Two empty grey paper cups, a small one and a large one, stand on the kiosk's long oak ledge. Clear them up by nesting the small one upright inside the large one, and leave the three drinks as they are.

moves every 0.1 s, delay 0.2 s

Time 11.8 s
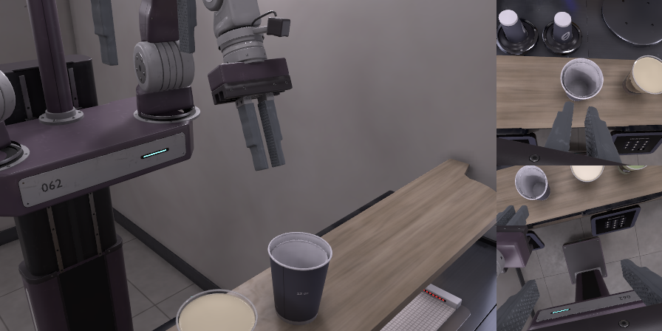C525 R464534407500600500427500432110e406487423 L505574402522588459413499450018e460485480

done
